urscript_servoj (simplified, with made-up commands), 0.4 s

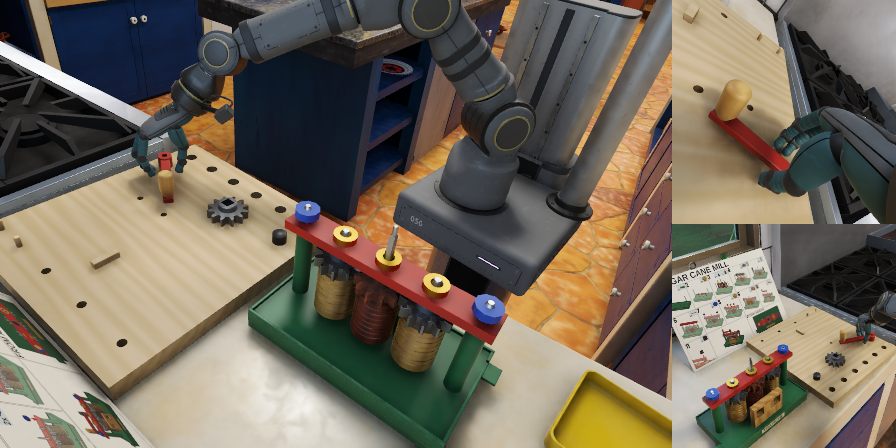R joints 35 38 -10 79 27 29 -31, 513 -363 44, 0 0 -100, 87 -50 0, 31, tips 14 17 105, 19 60 106, 4 60 105. Torso joints 532. Base. Camera 846 267 471, -63 -48 -61, -67 74 11
servoj([0.6113, 0.6582, -0.1791, 1.3842, 0.4793, 0.5084, -0.5448])
rq_move(158)
set_thumb([0.014, 0.017, 0.105])
set_index([0.019, 0.060, 0.106])
set_middle([0.004, 0.060, 0.105])
set_torso([0.532])
set_base([0.000, 0.000, 0.0000])

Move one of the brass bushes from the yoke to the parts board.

servoj([0.6095, 0.6568, -0.1805, 1.3838, 0.4782, 0.5101, -0.5426])
rq_move(109)
set_thumb([0.013, 0.010, 0.105])
set_index([0.018, 0.068, 0.106])
set_middle([0.004, 0.069, 0.105])
